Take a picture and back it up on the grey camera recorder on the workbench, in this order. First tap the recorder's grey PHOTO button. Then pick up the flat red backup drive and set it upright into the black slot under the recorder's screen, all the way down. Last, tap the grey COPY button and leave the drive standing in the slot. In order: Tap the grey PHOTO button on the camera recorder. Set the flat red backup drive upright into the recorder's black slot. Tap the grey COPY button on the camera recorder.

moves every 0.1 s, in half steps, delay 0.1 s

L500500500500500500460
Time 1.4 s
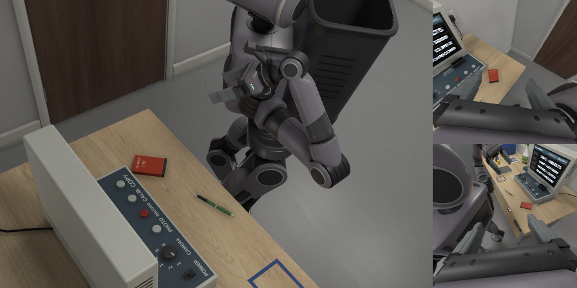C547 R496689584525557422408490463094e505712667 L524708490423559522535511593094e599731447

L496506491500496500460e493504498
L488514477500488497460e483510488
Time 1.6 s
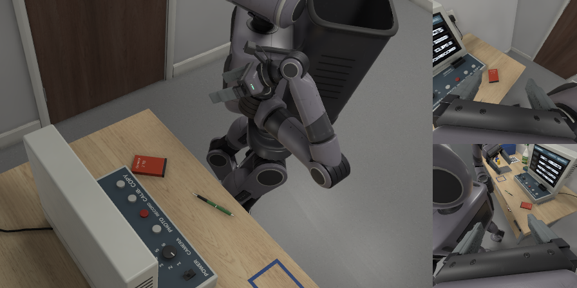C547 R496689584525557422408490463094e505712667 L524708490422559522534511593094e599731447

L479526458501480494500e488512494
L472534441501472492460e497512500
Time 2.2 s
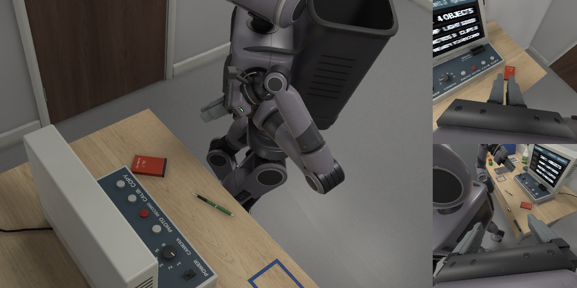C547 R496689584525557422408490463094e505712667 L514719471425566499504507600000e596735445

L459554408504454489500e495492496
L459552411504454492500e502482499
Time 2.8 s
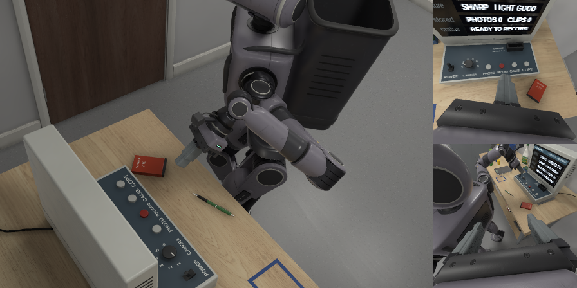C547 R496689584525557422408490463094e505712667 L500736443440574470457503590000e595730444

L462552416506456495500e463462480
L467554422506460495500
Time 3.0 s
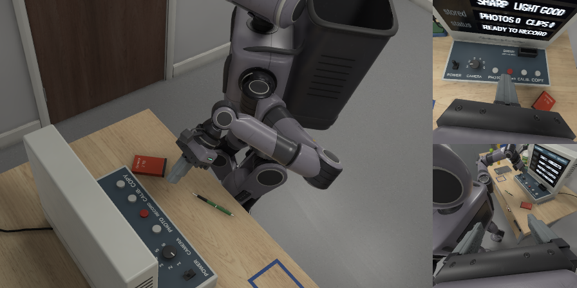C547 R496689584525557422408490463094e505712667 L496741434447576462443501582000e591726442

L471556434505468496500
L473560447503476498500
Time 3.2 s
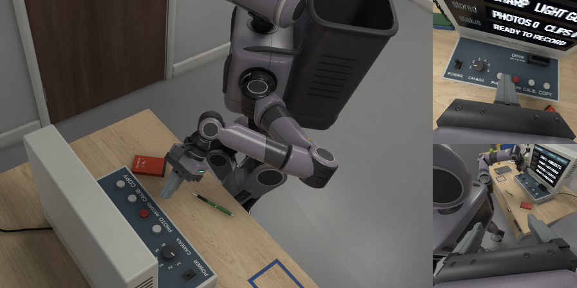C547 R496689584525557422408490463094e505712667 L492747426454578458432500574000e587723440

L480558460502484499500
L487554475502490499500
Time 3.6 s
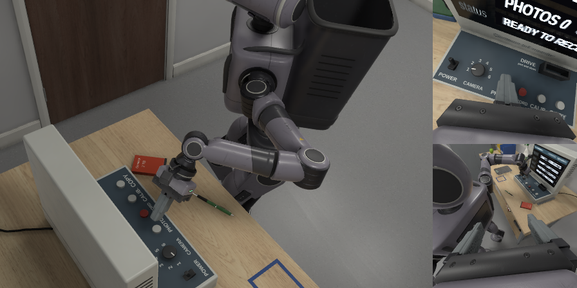C547 R496689584525557422408490463094e505712667 L488759419460580455425500566000e582721437

L496520495
L499510498
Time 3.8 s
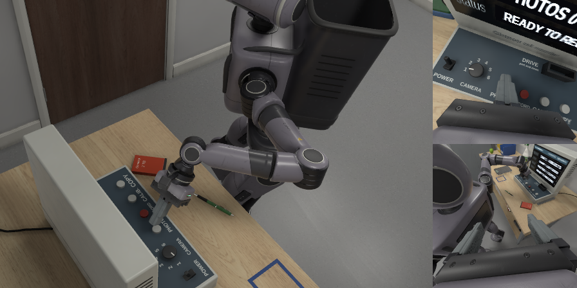C547 R496689584525557422408490463094e505712667 L487762419460580455425500566000e581721437

L499502498
hold
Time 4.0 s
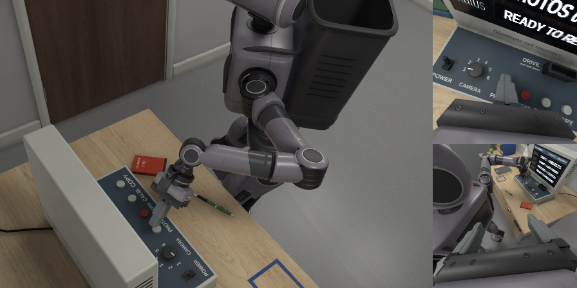C547 R496689584525557422408490463094e505712667 L487762418460580455425500566000e581721437

hold
L500502500
L498512501
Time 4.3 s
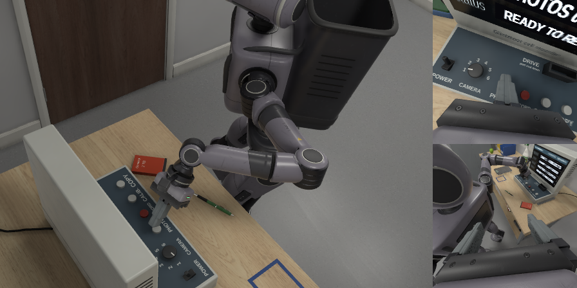C547 R496689584525557422408490463094e505712667 L487762418460580455425500566000e581721437

L500524503
L500532503
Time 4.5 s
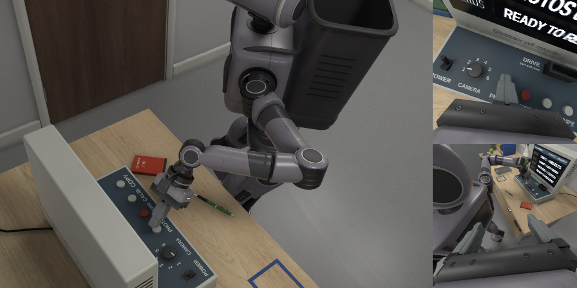C547 R496689584525557422408490463094e505712667 L487764418460580455425500566000e581721437

L498534501
L498528501
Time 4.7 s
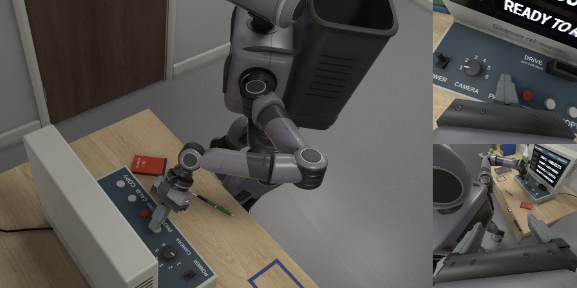C547 R496689584525557422408490463094e505712667 L487768419460580455425500566000e581721437

L500518500
L500510500
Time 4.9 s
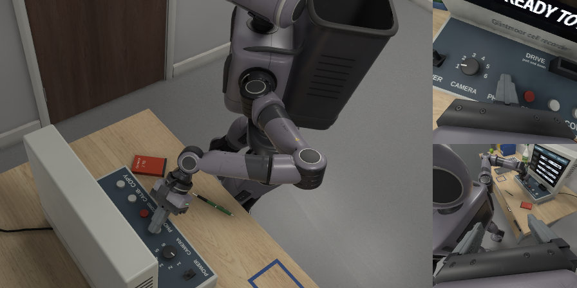C547 R496689584525557422408490463094e505712667 L487770419460580455425499566000e580721437

L500506500499500498500
hold
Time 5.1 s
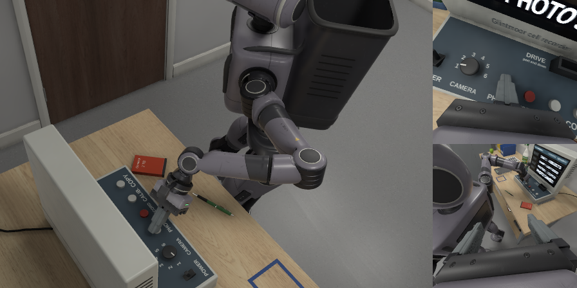C547 R497689584525557422408490463094e505712667 L487771419459579455425499566000e580721437

hold
L501490502503502498500e500508500
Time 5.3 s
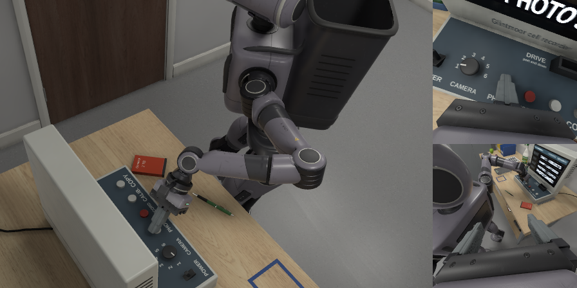C547 R497689584525557422408490463094e505712667 L487771419460579454425500566000e580721437

L502472506505504496500
L502454513508508494500
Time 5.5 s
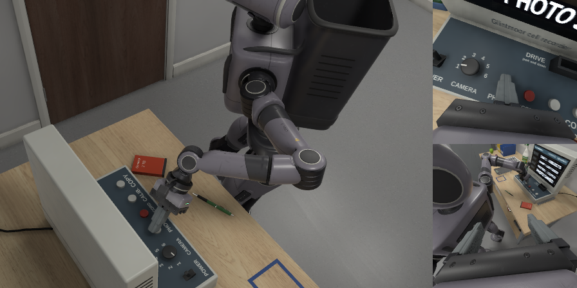C547 R496689584525557422408490463094e505713667 L487769419460580456426500567000e580721437

L501446522511512492500
L496448538515516486500
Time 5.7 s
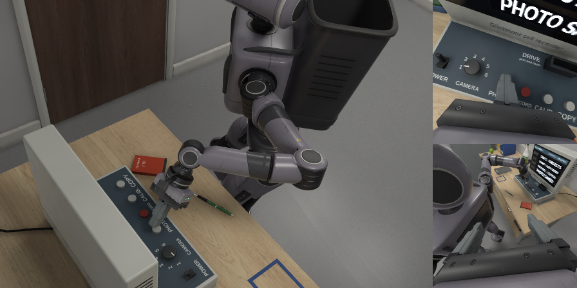C547 R496689584525557422408490463094e505713667 L487764421461583459428500569000e580721437

L489456556519522481540
L482472576522528476540
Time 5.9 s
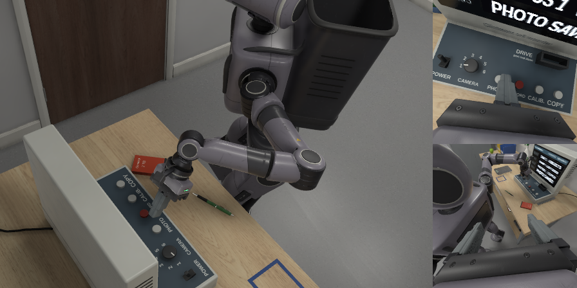C547 R497689584525557422408490463094e505712667 L487758425463587467433500574000e579721436

L477488589521532472540
L472498600522534469540
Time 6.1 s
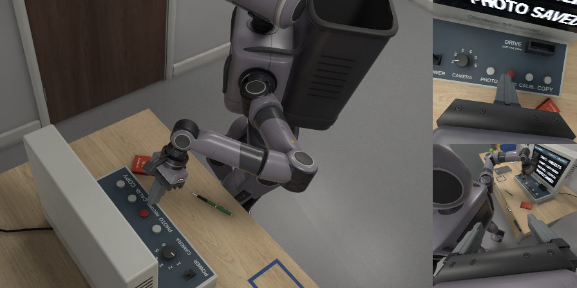C547 R497689584525557422408490463094e505712667 L485756434469592477442500581000e573721435

L471502606521536465540
L473504607520536463539
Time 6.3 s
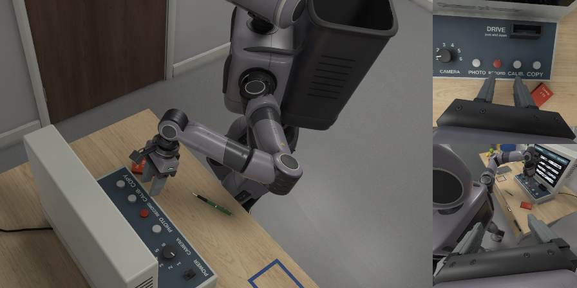C547 R496689584525557422408490463094e505712667 L482755445478597488453500588050e564722433

L475504603517536462500
L479502585512530469500
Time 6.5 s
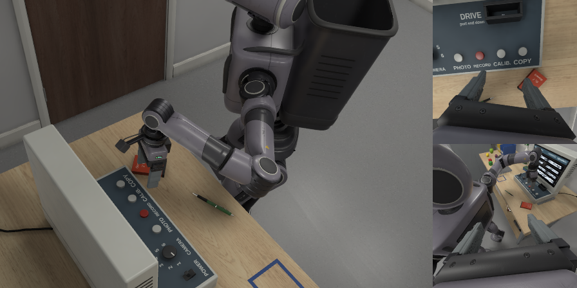C547 R496689584525557422408490463094e505712667 L480756456491599496466500594078e551725432

Re500498500 L484502566508524474500e416514518
Re499498498 L487502557506520478500e433494517
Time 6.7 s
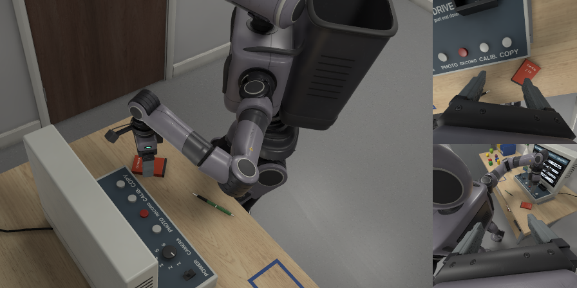C547 R496689584525557422408490463094e505712667 L478756465501600500476500597078e538729433

Re500498500 L485502561506522478500e437476522
L484506569506526471500e428466531
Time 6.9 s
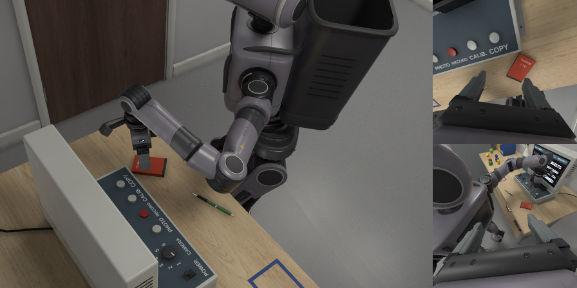C547 R496689584525557422408490463094e505712667 L477756471510599502483500599078e531728435

L484514569503526468500e421466538
L489528556501524467500e431476538
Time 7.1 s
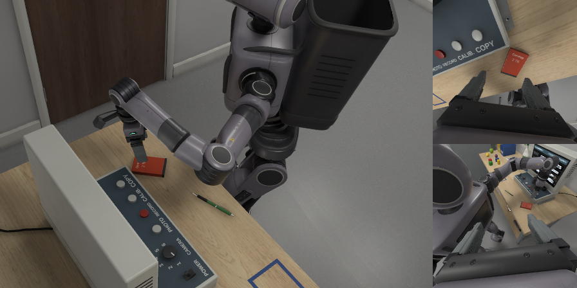C547 R496689584525557422408490463094e505712667 L475757478522598502494500600078e523725439

L496540538500520470500e445490533
L503546520501512474500e465496523
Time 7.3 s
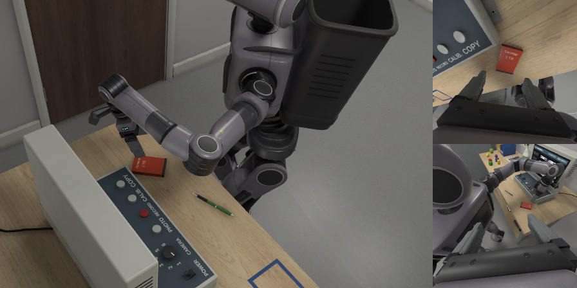C547 R496689584525557422408490463094e505712667 L474760484534594499502501600078e515722443

L506546508500508480500e481496514
L504536502500506487500e487500510
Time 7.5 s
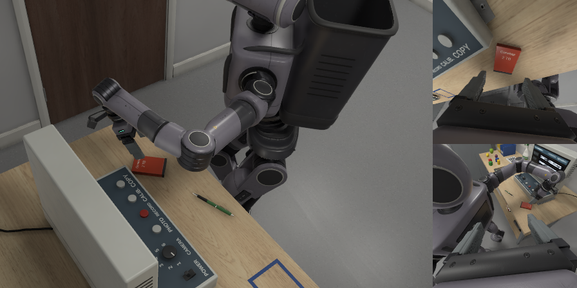C547 R496689584525557422408490463094e505712668 L475765485542591497506500600078e511721446

L503524500500504493500e492498506
L502514499e495498504
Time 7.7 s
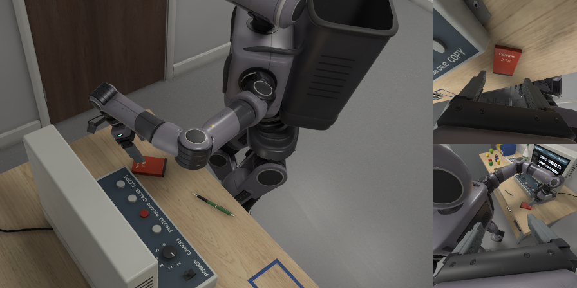C547 R496689584525557422408490463094e505712667 L475769486546589496508500600078e509721447

Le498496501
hold
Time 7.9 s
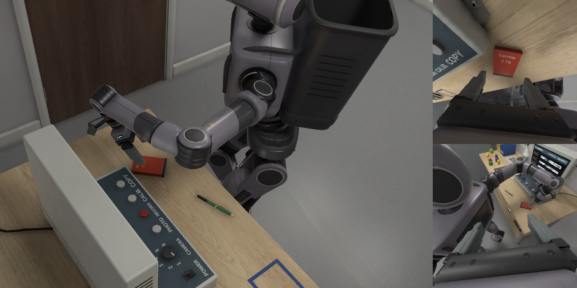C547 R496689584525557422408490463094e505712667 L475770485547588496509500600078e509721447

Le503488500
hold
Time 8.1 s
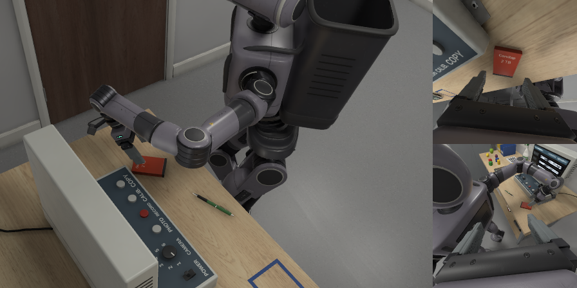C547 R496689584525557422408490463094e505712668 L475770485546588496508500600078e509721447

hold
hold
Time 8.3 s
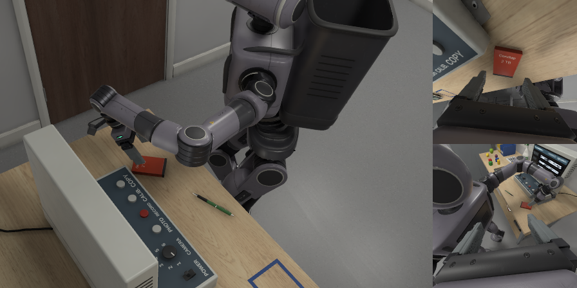C547 R496689584525557422408490463094e505712667 L475770485546589496508500600078e509719448

hold
L504512499
L509526498
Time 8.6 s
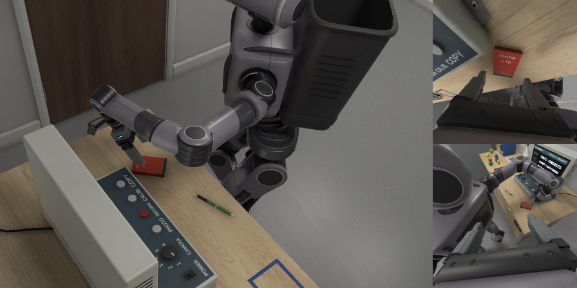C547 R496689584525557422408490463094e505712667 L475770485546589496508500600078e509720447

L512540496
L514546495
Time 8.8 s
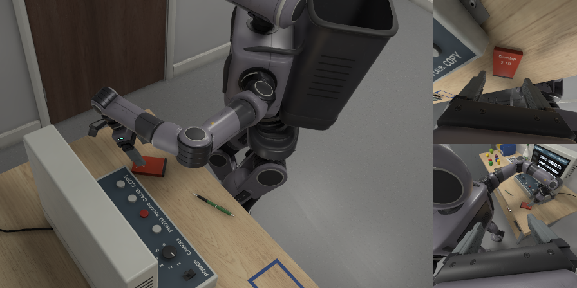C547 R496689584525557422408490463094e505712667 L476772485546589496509500600078e510720447

L515544496
L512536499
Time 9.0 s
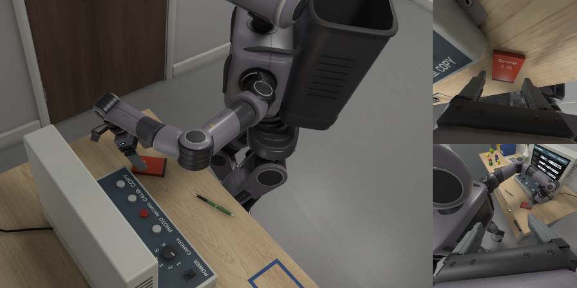C547 R496689584525557422408490463094e505712667 L477777485546588496508500600078e511722446

L507528500
L504522499
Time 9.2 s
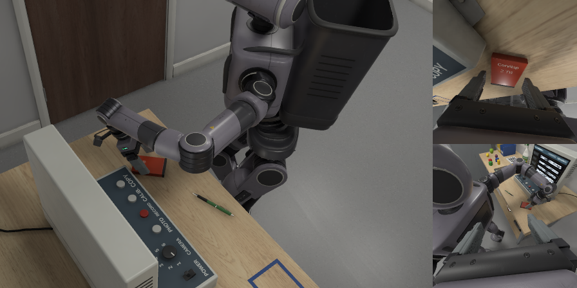C547 R496689584525557422408490463094e505712667 L479781485546588496508500600078e511723446

L503516498
L502512499
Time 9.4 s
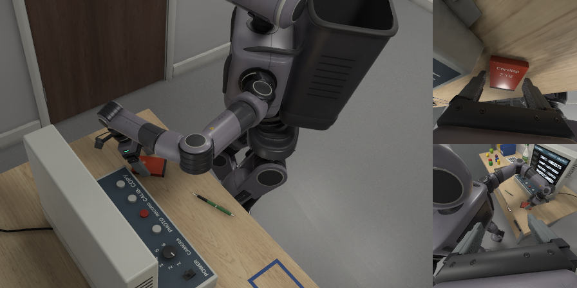C547 R496689584525557422408490463094e505712667 L479784485547588496508500600078e511724445

hold
L501502502
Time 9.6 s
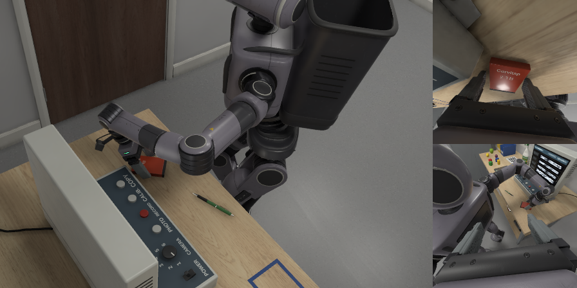C547 R496689584525557422408490463094e505712667 L479785484546588496508500600078e511725445

L500500500500500500460
L500500500499500498460
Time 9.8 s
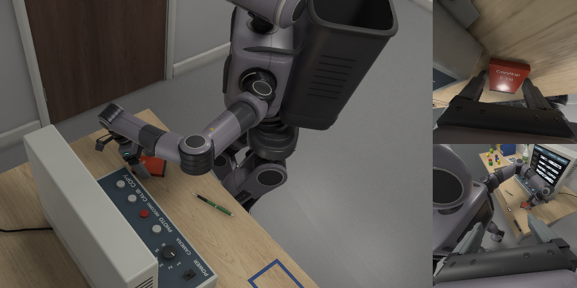C547 R496689584525557422408490463094e505712667 L479785485546589496508500600078e511725445

L500500500499500498460
L500500500500500500500
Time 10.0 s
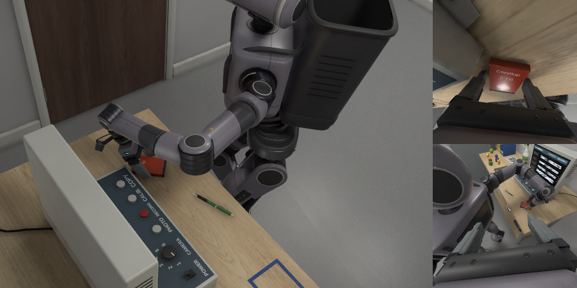C547 R496689584525557422408490463094e505712667 L479785485547588496508500600070e511725445

L500500500500500500490
L500500500500500500490
L500500500500500500490
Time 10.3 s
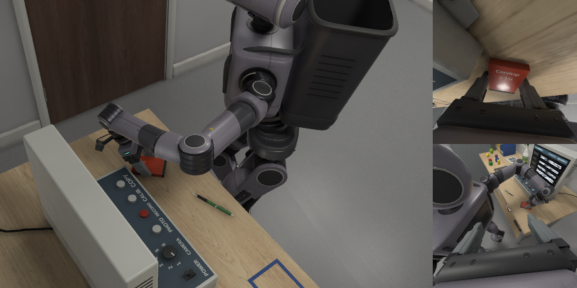C547 R496689584525557422408490463094e505712667 L479785485547588496508500600065e511725446

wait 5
L501488502
L501472502
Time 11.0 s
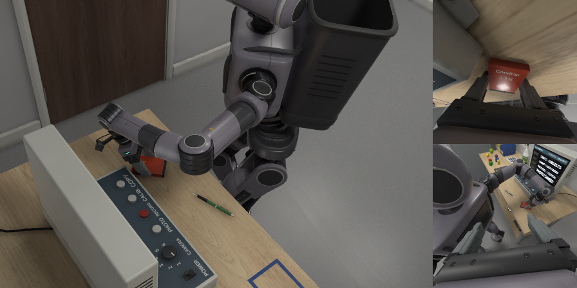C547 R496689584525557422408490463094e505712667 L479785485547588496508500600065e511725446

L502452503
L504440505
